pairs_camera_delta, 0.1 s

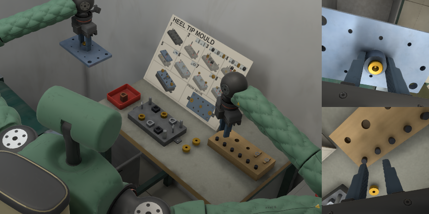R 224 84 1705, -6 75 66, 32 64 -70, 26. L -313 -254 1998, -6 75 66, 68 51 -52, 34. Camera 1283, 6 -75 -66

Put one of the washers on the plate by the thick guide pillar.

R: position x=+30 y=+8 z=-8 rotation rx=+0.4 ry=-6.1 rz=-5.5 | L: position x=+0 y=-2 z=-2 grip=-10
